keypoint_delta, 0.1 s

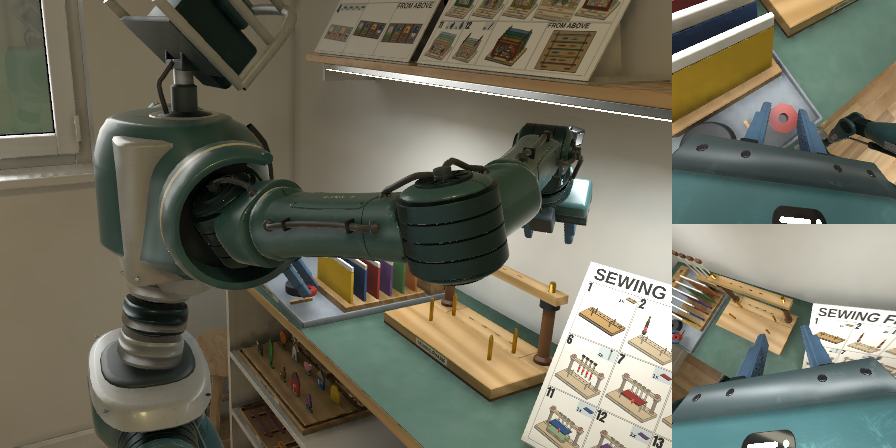R 326 288 907, 32 71 63, 89 -1 -45, 47. L -47 554 1293, 60 77 -21, -32 0 -95, 36. Base. Camera 615, 1 30 95, 100 -2 0

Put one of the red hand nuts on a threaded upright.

R500500500 L534478483511501533489500464 B500500500
